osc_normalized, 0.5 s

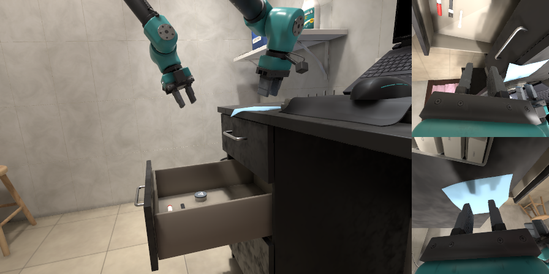R 848 -113 419, -1 33 -95, -100 -2 0, 32. L 663 74 403, 21 -35 -91, 94 -19 29, 31. Camera 273 -581 428, 56 80 -20, 81 -58 -6

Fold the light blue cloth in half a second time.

[0.005, -0.008, -0.003, 0.004, -0.001, 0.072, 0.32, 0.631, -0.301, 0.141, -0.013, 0.287, 0.193, 0.34]
